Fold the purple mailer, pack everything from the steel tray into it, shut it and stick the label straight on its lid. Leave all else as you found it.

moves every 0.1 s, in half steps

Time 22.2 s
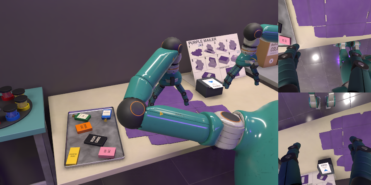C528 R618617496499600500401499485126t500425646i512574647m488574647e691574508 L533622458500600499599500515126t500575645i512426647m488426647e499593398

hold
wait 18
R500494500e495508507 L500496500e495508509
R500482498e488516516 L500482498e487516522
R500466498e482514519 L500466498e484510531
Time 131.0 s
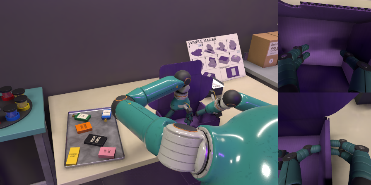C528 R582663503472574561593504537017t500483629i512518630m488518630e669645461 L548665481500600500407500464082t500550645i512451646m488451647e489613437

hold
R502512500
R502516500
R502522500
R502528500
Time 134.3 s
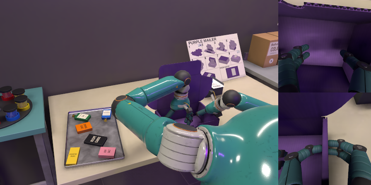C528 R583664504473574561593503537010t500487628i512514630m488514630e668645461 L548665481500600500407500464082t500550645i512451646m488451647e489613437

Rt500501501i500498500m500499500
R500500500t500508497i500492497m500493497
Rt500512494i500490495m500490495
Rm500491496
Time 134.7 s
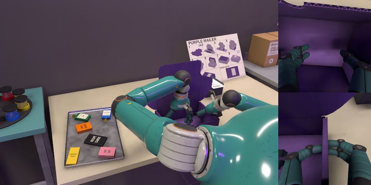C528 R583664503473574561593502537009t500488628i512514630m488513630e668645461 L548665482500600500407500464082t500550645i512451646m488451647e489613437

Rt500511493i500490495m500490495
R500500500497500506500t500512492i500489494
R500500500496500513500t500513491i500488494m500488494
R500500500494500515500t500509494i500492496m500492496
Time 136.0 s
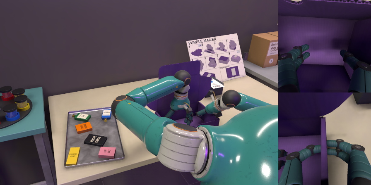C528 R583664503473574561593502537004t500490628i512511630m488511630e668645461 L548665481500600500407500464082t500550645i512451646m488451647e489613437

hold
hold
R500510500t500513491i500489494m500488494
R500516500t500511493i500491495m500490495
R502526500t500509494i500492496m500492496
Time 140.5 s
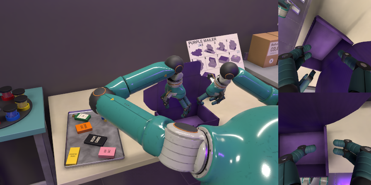C528 R584645499482590540593503536040t500471629i512528631m488528631e658631472 L543639473512597519422497562070t500544644i512457645m488457646e473599426

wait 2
Lt500502500i500498500m500498500
Lt500509503i500491502m500491502
Lt500518504i500483503m500480503
Lt500525501i500474501m500478501
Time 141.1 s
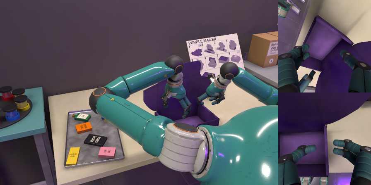C528 R583645499482590540593503536040t500471629i512528631m488528631e658631472 L543639473512597519422497562089t500553647i512448647m488447648e473599426

Lt500522498i500481500m500479499
Lt500513498i500486498m500487498
Lt500506499
hold
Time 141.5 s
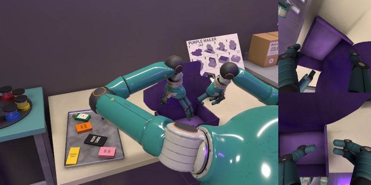C528 R583645499482590540593503536040t500471629i512528631m488528631e658631472 L543639473512597519422497562126t500575646i512427647m488427647e473599426

hold
Rt500498502i500502502m500502502
Rt500489510i500512510m500512510
Rt500473517i500528516m500528516
Rt500466515i500534514m500534514
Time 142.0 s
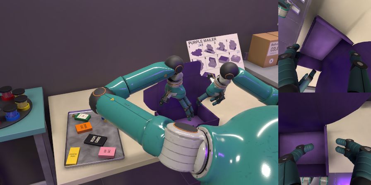C528 R583645499482590540593503536065t500459640i512541641m488541641e658631472 L543639473512597519422497562126t500575646i512426646m488426647e473599426

Rt500470506i500529506m500529506
Rt500481500
Rt500489498i500510499m500510499
hold
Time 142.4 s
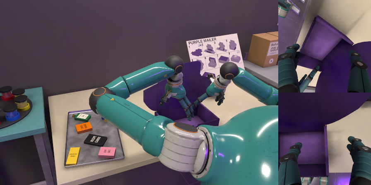C528 R583645499482590540593503536126t500428646i512571647m488571647e658631472 L543639473512597519422497562126t500575646i512426646m488426647e473599426

hold
R511490494499482496500t500502500m500500501e529472504 L474502489498510502500t500497501i500502501m500502501
R525480488501466494500t500509502i500494502m500494502e559446506 L446504477497520505500t500491503i500507503m500507503
R530476486501460496500t500503500i500497500m500497500e571434504 L436502473497524505500t500495500i500505500m500505500
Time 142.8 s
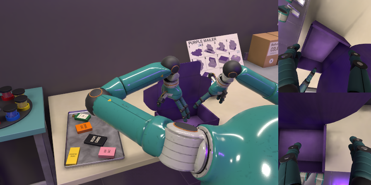C528 R586643498479590538588500548126t500429646i512573647m488573647e664625472 L537640471512598518427496568126t500572647i512428647m488429648e469598421

R530478486499460496500t500504499i500492499m500492499e564448497 L438504472497526505500
R533476487499460494500i500493499m500493499 L438504474497526506500t500500498i500501498
R531476488499460494500t500506499 L438504474497524506500t500499499i500503499m500502499
R528480486499460494500t500503500i500496500m500496500 L438506472497524505500t500497499i500504499m500504499
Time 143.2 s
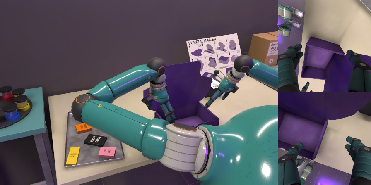C528 R592638495472591531570497572113t500434645i512564647m488563647e676617471 L524641465511599513441495580119t500569646i512433647m488433647e461597410

R529478488499462496500t500506500i500496500m500496500 L438504472497524505500t500496500i500505500m500504500
R529478488499462494500t500502500i500496500m500496500 L438504472497524505500t500496500i500504500m500504500
R529480490499460494500t500506500i500496500m500496500 L438504474497524505500t500497500i500505500m500505500
R529482492499460494500t500502500i500495500m500496500 L438504474497524505500t500497500
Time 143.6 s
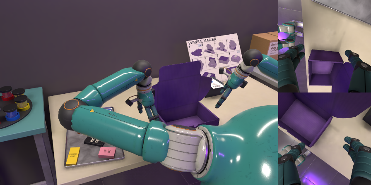C528 R598633492468592522546494589103t500439645i512559647m488559647e683614468 L510641459510599510457496590109t500564646i512439646m488438647e455595398

R527482494499460494500t500506500i500495500m500496500 L438504474497524506500t500497500i500505500m500505500
R525484494499462494500t500502500i500495500m500496500 L438504474499524506500t500497500
R525486494499462496500t500506500i500495500m500496500 L438504474499524504500t500497499i500505500m500505500
R526488496501460496500t500502500i500495500m500496500 L440504472497524505500t500497499
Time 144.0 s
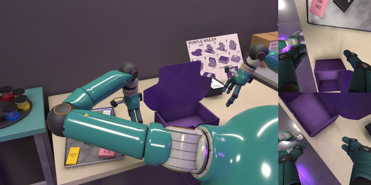C528 R604630490467593512518493598093t500444646i512553647m488554647e687611466 L496642453508599507474495596100t500560646i512444646m488443647e452591386

R524488499501460494500t500506500i500495500m500496500 L440504472497524505500t500497500i500505500m500505500
R524488499499460494500t500507500i500495500m500496500e510482497 L438504474497524505500t500496500
R524488499499462494500i500495500m500496500e515470494 L438504474497524505500t500496500i500505500m500505500
R524488499501462494500t500507500i500495500m500496500e515472494 L438504472497524506500t500496500
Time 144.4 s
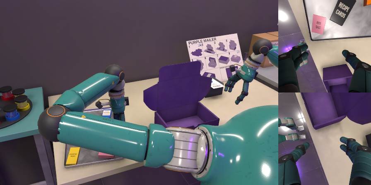C528 R610627490468595503488493599081t500451646i512548647m488550647e690607465 L483643447505600503492497600090t500556645i512449646m488448646e451586376

R524488497501460494500t500504500i500495500m500496500e510474497 L438504472497524506500t500496500i500505500m500505500
R524490497499460494500t500506500i500495500m500495500e508474497 L438504474497524505500t500496500
R524488499499460494500t500504500i500495500m500492500e511470494 L440502474499524504500t500496500i500505500m500505500
R524488499499462494500t500506500i500495500m500495500e509468495 L438504472499524504500t500496500
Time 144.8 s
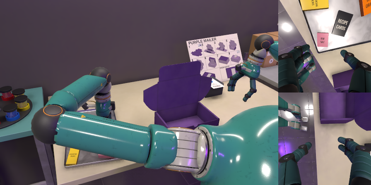C528 R615625489473596494459494591069t500457646i512542647m488544647e692601464 L469644441502600501510499599081t500551645i512454646m488453646e452581368

R522490497499464496500t500504500m500495500e507470495 L444504476499522504500t500496500
R514494498500476498500i500497500e507480495 L464502485499514504500t500496500
Rt500510499i500491499m500491499 Lt500496500
Rt500502500i500498500m500498500 Lt500496500i500504500m500505500
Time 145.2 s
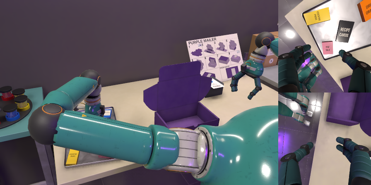C528 R618624488476597490443495582058t500462645i512537646m488538647e693597463 L461645437500600500521500598074t500547645i512456646m488455646e453578364

Rt500498500i500501500 L500498500500500500500t500498500i500500501m500501500
L500500500i500499500
B501500499
Rt500499500 B509504495
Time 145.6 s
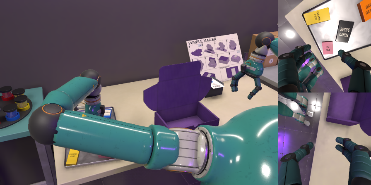C528 R618623488476597490443495582059t500461645i512537646m488538647e693597463 L461644438500600500521500598071t500545645i512456647m488457646e453578364

R500500502 Lm500499500 B523510489
L497504505 B535516483
R493504509500500498500 B538518482
B531515485
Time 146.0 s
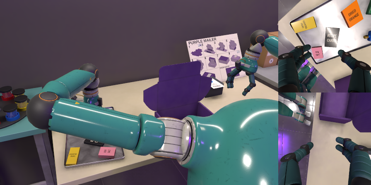C528 R615624499476597491447495585059t500461645i512537646m488538647e689597470 L456645454500600500525500597072t500545645i512456646m488456646e444578381

B517508492
hold
hold
hold
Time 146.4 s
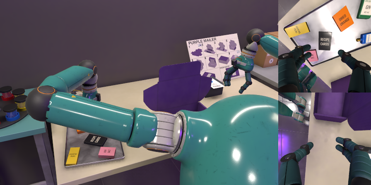C528 R614623501476597492448495585059t500461645i512537646m488538647e687597472 L454644459500600500527500596072t500545645i512456646m488456646e441578387

hold
hold
hold
hold
